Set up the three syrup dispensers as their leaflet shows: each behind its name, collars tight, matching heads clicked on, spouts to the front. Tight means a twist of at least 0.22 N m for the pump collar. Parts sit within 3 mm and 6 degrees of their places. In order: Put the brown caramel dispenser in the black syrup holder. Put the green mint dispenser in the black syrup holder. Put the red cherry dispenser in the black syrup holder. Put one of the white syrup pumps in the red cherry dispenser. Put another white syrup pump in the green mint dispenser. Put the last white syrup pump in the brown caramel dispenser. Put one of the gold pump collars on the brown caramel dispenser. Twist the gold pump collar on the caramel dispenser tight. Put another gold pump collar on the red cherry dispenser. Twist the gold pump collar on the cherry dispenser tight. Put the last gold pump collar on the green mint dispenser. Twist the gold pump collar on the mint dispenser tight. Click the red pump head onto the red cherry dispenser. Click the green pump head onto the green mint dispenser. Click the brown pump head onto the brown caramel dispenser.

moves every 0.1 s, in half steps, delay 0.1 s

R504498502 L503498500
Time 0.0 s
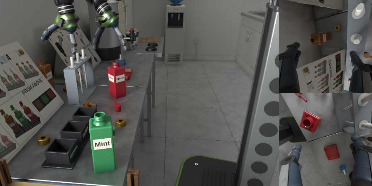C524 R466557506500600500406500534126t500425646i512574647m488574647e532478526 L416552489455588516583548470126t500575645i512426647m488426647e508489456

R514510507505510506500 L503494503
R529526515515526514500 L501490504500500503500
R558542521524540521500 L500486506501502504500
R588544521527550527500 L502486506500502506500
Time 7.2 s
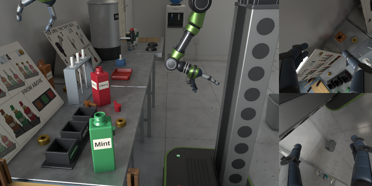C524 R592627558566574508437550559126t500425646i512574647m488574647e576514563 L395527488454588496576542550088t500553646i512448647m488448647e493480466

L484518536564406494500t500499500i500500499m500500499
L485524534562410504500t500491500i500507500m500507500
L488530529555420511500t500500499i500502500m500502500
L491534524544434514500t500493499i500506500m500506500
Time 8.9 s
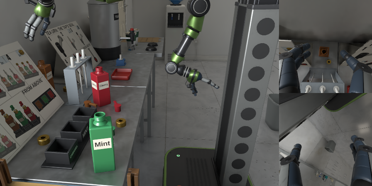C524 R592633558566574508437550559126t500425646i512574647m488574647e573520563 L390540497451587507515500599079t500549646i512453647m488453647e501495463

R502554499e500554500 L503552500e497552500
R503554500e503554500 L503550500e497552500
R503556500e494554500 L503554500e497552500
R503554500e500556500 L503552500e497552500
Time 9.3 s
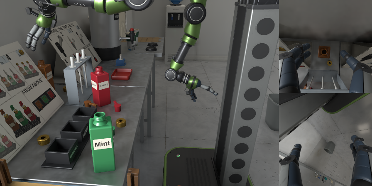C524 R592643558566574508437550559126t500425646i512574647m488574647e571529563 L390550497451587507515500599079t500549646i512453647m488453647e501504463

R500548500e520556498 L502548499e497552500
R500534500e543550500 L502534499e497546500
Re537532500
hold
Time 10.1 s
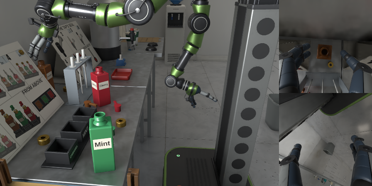C524 R592653558566574508437550559126t500425646i512574647m488574647e576540563 L390560497451587507515500599079t500549646i512453647m488453647e501515463

L503522500
L504546499
L504568499
L503574497
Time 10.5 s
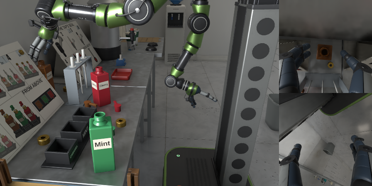C524 R592653558566574508437550559126t500425646i512574647m488574647e576540563 L390562497451587507515500599079t500549646i512453647m488453647e501515463

L503568497
L503556497
L503544497
L503532500
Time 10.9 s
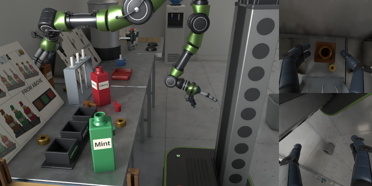C524 R592653558566574508437550559126t500425646i512574647m488574647e576540563 L390574497451587507515500599079t500549646i512453647m488453647e500514463

L503520500
hold
hold
hold
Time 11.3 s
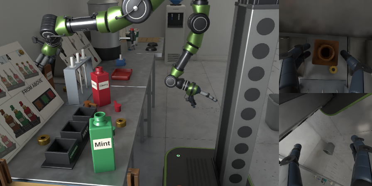C524 R592653558566574508437550559126t500425646i512574647m488574647e576540563 L391579497451587507515500599079t500549646i512453647m488453647e499513463

hold
Lt500496500i500505500m500505500
hold
Lt500496500i500505500m500505500
Lt500496500i500505500m500505500
Lt500496500i500505500m500505500
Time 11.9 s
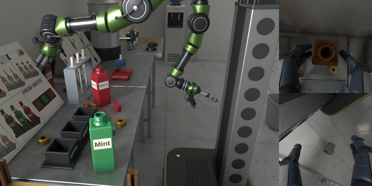C524 R592653558566574508437550559126t500425646i512574647m488574647e576540563 L390579497451587507515500599071t500545646i512457647m488457647e499513463

Lt500495500i500505500m500505500
Lt500495500i500505500m500505500
Lt500495500i500505500m500505500
Lt500495500i500505500m500505500
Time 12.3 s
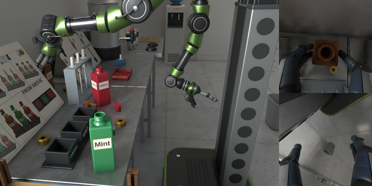C524 R592653558566574508437550559126t500425646i512574647m488574647e576540563 L390579497451587507515500599062t500541646i512462647m488462647e499513463

Lt500495500i500505500m500505500
Lt500495500i500505500m500505500
Lt500495499i500503499m500503499
Lt500487497i500509498m500509498
Lt500479494i500516496m500516496
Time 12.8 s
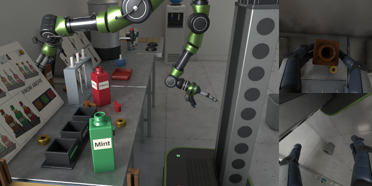C524 R592653558566574508437550559126t500425646i512574647m488574647e576540563 L390579497451587507515500599053t500536646i512466647m488466647e499513463

L504480502500498500500t500478494i500518496m500518496
L507450505500496500500t500478494i500519496m500519496
L518412508499488498500
L535380512499478498500
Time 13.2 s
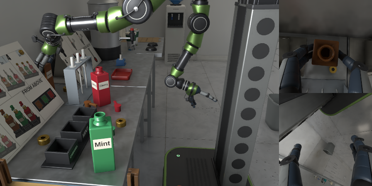C524 R592653558566574508437550559126t500425646i512574647m488574647e576540563 L390578497451587507514500599050t500534645i512467646m488466646e500514463

L551358503499468498500
L562352486497460500500
L568358456497454500500
L567372425498450501500
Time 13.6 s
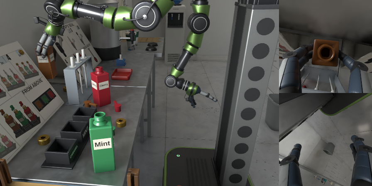C524 R592653558566574508437550559126t500425646i512574647m488574647e576540563 L397556498451587499499501600050t500534645i512467646m488467647e509521464

L566392399500446500500
L563414375501444502500
L561436361501444502500
L559456349500444503500
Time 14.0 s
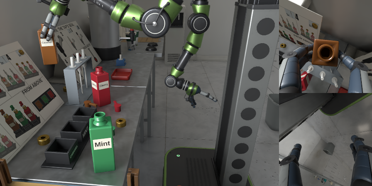C524 R592653558566574508437550559126t500425646i512574647m488574647e576540563 L406539486452587486474501597050t500534645i512467646m488467647e516526462

L557476344500446503500
L554492341501446502500
L551506340500448500500
L551518340500448500500
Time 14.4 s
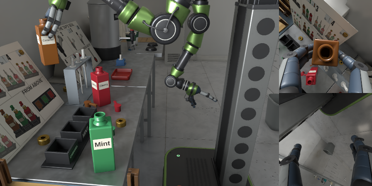C524 R592653558566574508437550559126t500425646i512574647m488574647e576540563 L416532461457586473446500584050t500534645i512467647m488467647e523530456

L551530343500450500500
L552538345500452500500
L554546349500452500500
L553554352499454498500
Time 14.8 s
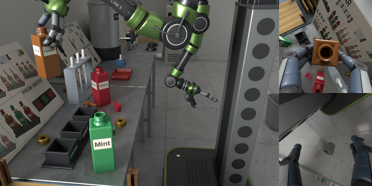C524 R592653558566574508437550559126t500425646i512574647m488574647e576540563 L425536432468587462422499563050t500534645i512467647m488467647e530533450

L552564356499454498500
L553572360499456498500
L554578365499456498500
L555584372499456498500
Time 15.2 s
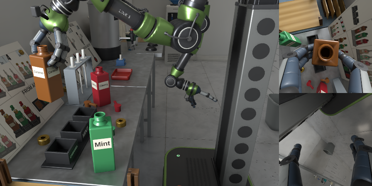C524 R592653558566574508437550559126t500425646i512574647m488574647e576540563 L433546408479587455409499541050t500534645i512467646m488467647e536535446

L550584387497458497500
L543580409497462497500
L532562440497472497500
L519536467
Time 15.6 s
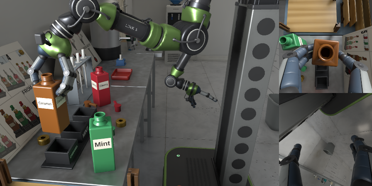C524 R592653558566574508437550559126t500425646i512574647m488574647e576540563 L442560388492587451402501518050t500534645i512467647m488467647e540536443

hold
hold
hold
hold
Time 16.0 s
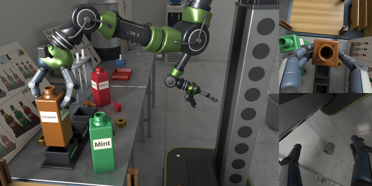C524 R592653558566574508437550559126t500425646i512574647m488574647e576540563 L444565384496587450401502511050t500534645i512467647m488467647e541536443

L503506503
L504514502501498502500
L504520502
L503520500
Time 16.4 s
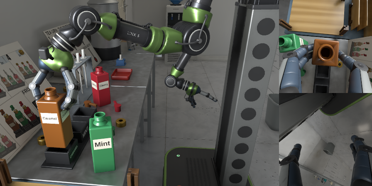C524 R592653558566574508437550559126t500425646i512574647m488574647e576540563 L444566384496587450401502511050t500534645i512467647m488467647e541536443

L501522502
L501524502
L501528502
L501534502
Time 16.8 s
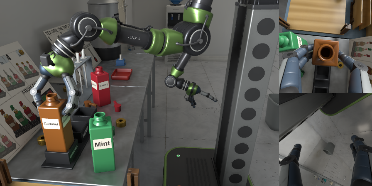C524 R592653558566574508437550559126t500425646i512574647m488574647e576540563 L444570384496587451401501510050t500534645i512467647m488467647e542536443

L504536502
L503534500
L503528500
L501520502
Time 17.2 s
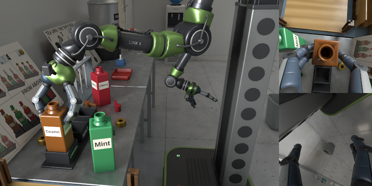C524 R592653558566574508437550559126t500425646i512574647m488574647e576540563 L444576384496587451401501510050t500534645i512467647m488467647e542537444

hold
hold
hold
hold
L503502500t500489498i500510498m500510498
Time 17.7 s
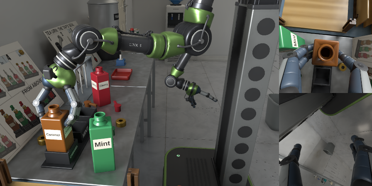C524 R592653558566574508437550559126t500425646i512574647m488574647e576540563 L444578384496587451401501510052t500535645i512466647m488466647e543537444

Lt500501500i500501500m500501500
Lt500501500i500499500m500499500
Lt500502500i500497500m500497500
Lt500503500i500496500m500496500
Lt500508500i500492500m500492500
Lt500513500i500488500m500488500
Lt500510500
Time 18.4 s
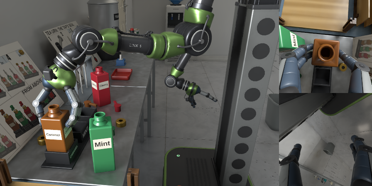C524 R592653558566574508437550559126t500425646i512574647m488574647e576540563 L444579384496587451401501510058t500538645i512463647m488463647e543537444

hold
Li500498500m500498500
L501482502
L501454502
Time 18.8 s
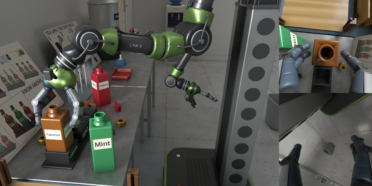C524 R592653558566574508437550559126t500425646i512574647m488574647e576540563 L444579384496587451401501510080t500549645i512452647m488452647e543537444

L507418499500498500500
L520392496500494500500
L548392487500486500500
L585412479498476501500
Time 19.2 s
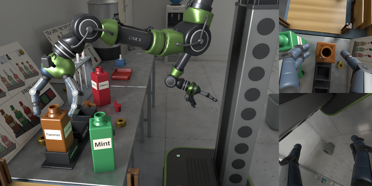C524 R592653558566574508437550559126t500425646i512574647m488574647e576540563 L445568383496587451400501509080t500549645i512452647m488452647e542537444

L615444471498468501500
L633470466498464501500
L624496468500466500500
L602518474500472500500
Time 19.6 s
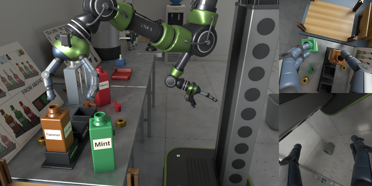C524 R592653558566574508437550559126t500425646i512574647m488574647e576540563 L461557379503587450400500494080t500549645i512452647m488452647e549538445

L569526482499480498500
L537518491
hold
hold
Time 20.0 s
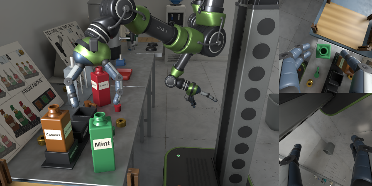C524 R592653558566574508437550559126t500425646i512574647m488574647e576540563 L474560376509587451402500481080t500549645i512452647m488452647e556539448

hold
hold
hold
L501524502
L501548502
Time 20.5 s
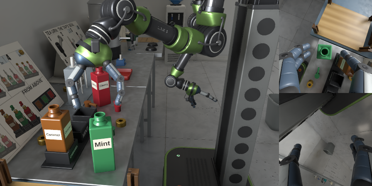C524 R592653558566574508437550559126t500425646i512574647m488574647e576540563 L475560375510587451402500481080t500549645i512452647m488452647e556539449

L503570503
L501572502
L501566502
L503556500
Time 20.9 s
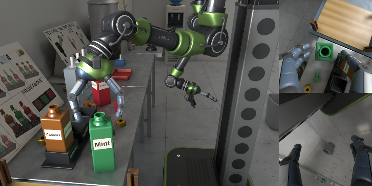C524 R592653558566574508437550559126t500425646i512574647m488574647e576540563 L474571376510587451402500481080t500549645i512452647m488452647e558540450

L504544502
L504534502
L503520500
hold
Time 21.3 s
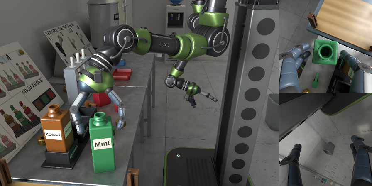C524 R592653558566574508437550559126t500425646i512574647m488574647e576540563 L475578376510587451402500481080t500549645i512452647m488452647e560540451

hold
hold
L501498502
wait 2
Lt500495500i500504500m500504500
Lt500494500i500505500m500505500
Lt500494500i500505500m500505500
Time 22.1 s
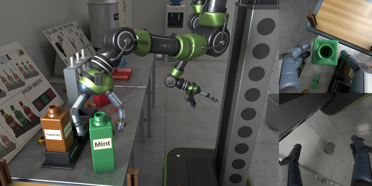C524 R592653558566574508437550559126t500425646i512574647m488574647e576540563 L475579376510587451402500481078t500548645i512453647m488453647e560540451

Lt500495500i500505500m500505500
Lt500495500i500505500m500505500
Lt500495500i500505500m500505500
Lt500495500i500505500m500505500
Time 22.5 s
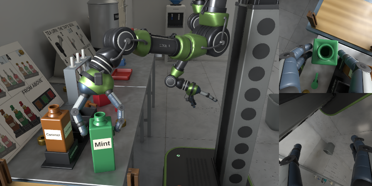C524 R592653558566574508437550559126t500425646i512574647m488574647e576540563 L475579376510587451402500481065t500541645i512459647m488459647e560540451

Lt500495500i500505500m500505500
Lt500495500i500505500m500505500
Lt500495500i500505500m500505500
Lt500499500i500501500m500501500
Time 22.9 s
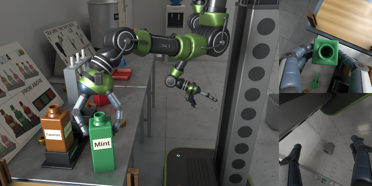C524 R592653558566574508437550559126t500425646i512574647m488574647e576540563 L475579376510587451402500481055t500536645i512464647m488464647e560540451

Lt500492499i500506499m500506499
Lt500483496i500513497m500513497
Lt500478494i500517496m500517496
L501494502
L505468506500502500500t500478494i500518496m500518496
L507442517
L518430554500508500500
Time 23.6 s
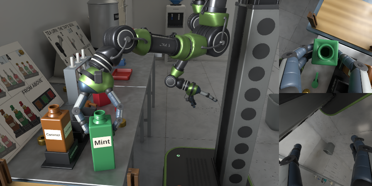C524 R592653558566574508437550559126t500425646i512574647m488574647e576540563 L475578376510587451402500481050t500533645i512466646m488465646e560540451

L524432594500514500500
L515442626502520499500
L493450634502522499500
L450462621502524499500
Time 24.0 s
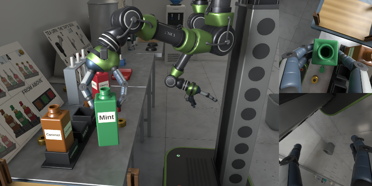C524 R592653558566574508437550559126t500425646i512574647m488574647e576540563 L477566391506587450401500489050t500533645i512466646m488465646e566540454

L410472598500526497500
L378484567502526499500
L365494544502524499500
L381506525500518500500
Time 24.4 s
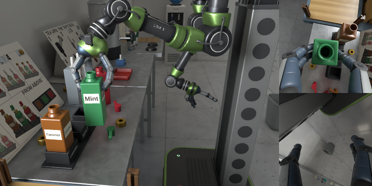C524 R592653558566574508437550559126t500425646i512574647m488574647e576540563 L463562406500586450400502503050t500533645i512466646m488465646e562540453

L406514514500512500500
L443514508501508502500
L473506503501504502500
hold
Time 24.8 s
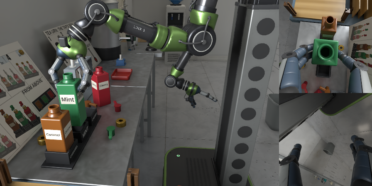C524 R592653558566574508437550559126t500425646i512574647m488574647e576540563 L447564408497587450401502510050t500533645i512466646m488465646e549539450

hold
hold
L500506500501502504500
L500514500501502507500
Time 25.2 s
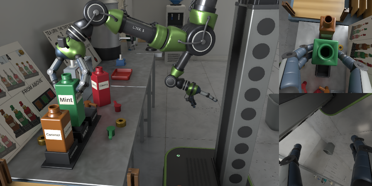C524 R592653558566574508437550559126t500425646i512574647m488574647e576540563 L447565408496587450401502510050t500533645i512466646m488465646e548538450

L501518502
L501520502
L501522502
L501524502
